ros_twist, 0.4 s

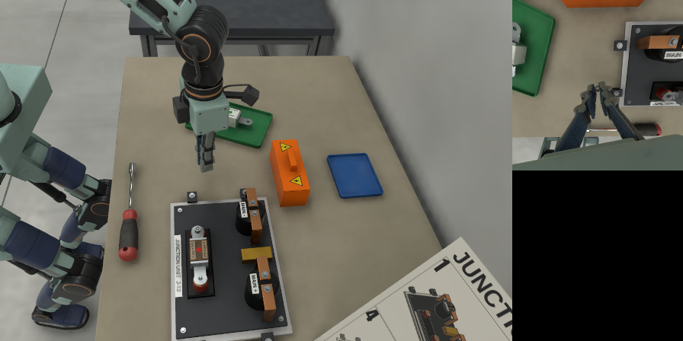R 506 -104 69, 0 0 -100, 39 -92 0, 9. Camera 555 -620 674, 7 63 -77, 100 0 9

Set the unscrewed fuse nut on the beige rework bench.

twist: {linear: {x: 0.002, y: 0.037, z: -0.065}, angular: {x: 0.00, y: 0.00, z: -0.53}}
gripper: {position: 0.000}
